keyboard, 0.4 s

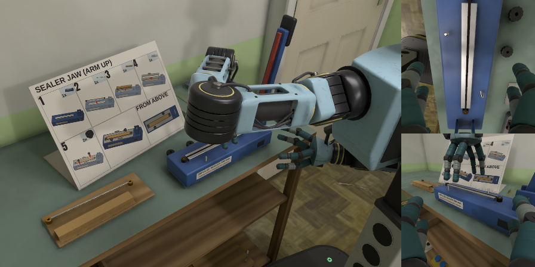R 259 665 803, -98 1 18, 18 -1 98, 112, tips 19 -66 131, 19 66 131, -19 66 131, -19 -66 131. L 64 641 835, 0 100 1, -64 -1 77, 112, tips 18 65 131, 19 -65 131, -19 -65 131, -19 65 131. Base. Camera 757, 2 62 79, 100 -4 0

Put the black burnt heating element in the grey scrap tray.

L> d1
